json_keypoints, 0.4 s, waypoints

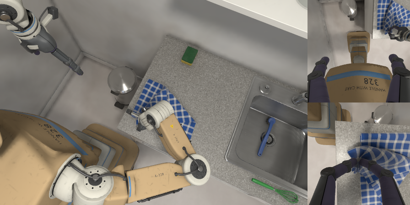R 303 -265 1013, 8 23 -97, 100 -1 8, 3, tips 0 -11 144, 0 8 144. L 284 -14 1414, 0 0 -100, 0 -100 0, 126, tips 0 75 146, 0 -74 147. Camera 142 -389 1956, 27 12 -96, 43 -90 1
{"right": {"points": [293.0, -292.3, 1129.2, 291.8, -264.9, 1011.8, 314.3, -265.1, 1013.7], "thumb": [0.0, -11.1, 144.4], "index": [0.0, 8.0, 143.6]}, "left": {"points": [284.2, -14.4, 1533.8, 284.1, -87.1, 1413.6, 284.1, 59.0, 1414.0], "thumb": [0.0, 74.6, 146.0], "index": [0.0, -74.1, 146.5]}}

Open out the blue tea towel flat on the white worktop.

{"right": {"points": [283.5, -216.5, 1081.7, 273.5, -208.8, 961.9, 293.5, -208.7, 961.9], "thumb": [0.0, 6.1, 135.5], "index": [0.0, -16.1, 130.6]}, "left": {"points": [283.7, -15.0, 1533.8, 283.5, -87.9, 1413.8, 283.6, 58.2, 1413.9]}}
